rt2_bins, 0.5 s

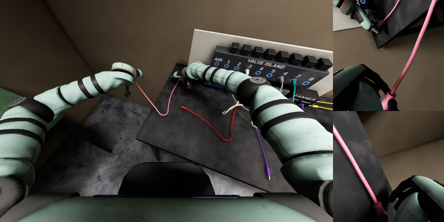R 691 -77 16, 39 -14 -91, 43 90 5, 13, tips 14 21 90, 14 58 91, 5 36 62. L 596 184 133, 55 57 -61, -62 77 16, 3, tips 15 -27 90, 15 -48 91, 6 -37 53. Base. Head 0 52. Camera 117 1 538, 54 0 -84, 0 -100 0

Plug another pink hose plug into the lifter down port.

0 128 128 118 128 129 128 213 128 128 128 128 128 128 128 128 128 128 128 128 128 128 128 255 128 128 128 128 128 128 128 128 128 128 128 128 128 128
